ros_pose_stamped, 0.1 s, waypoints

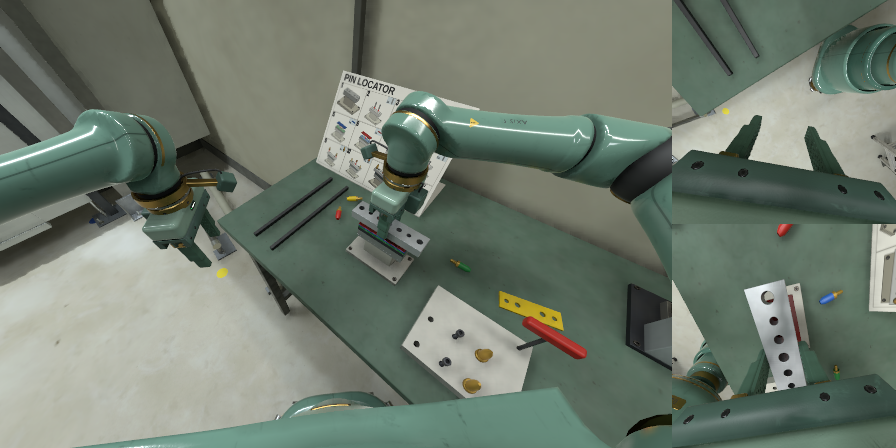R 434 -146 137, 0 -1 -100, 69 -72 0, 40. L 414 214 142, -1 -2 -100, -100 -1 1, 61. Base. Camera 150 -7 501, 63 -6 -77, -9 -100 0
right_pose: {position: {x: 0.4343, y: -0.1463, z: 0.1372}, orientation: {x: 0.928, y: 0.373, z: -0.003, w: 0.002}}
right_gripper: {position: 0.0399}
left_pose: {position: {x: 0.4141, y: 0.2143, z: 0.1424}, orientation: {x: 0.711, y: -0.703, z: 0.003, w: 0.011}}
left_gripper: {position: 0.0607}
base: {forward: 0.0000, left: 0.0000, turn_left: 0.000}

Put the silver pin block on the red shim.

right_pose: {position: {x: 0.4405, y: -0.1464, z: 0.1371}, orientation: {x: 0.928, y: 0.373, z: -0.002, w: 0.002}}
right_gripper: {position: 0.0293}
left_pose: {position: {x: 0.4148, y: 0.2137, z: 0.1426}, orientation: {x: 0.711, y: -0.703, z: 0.002, w: 0.012}}
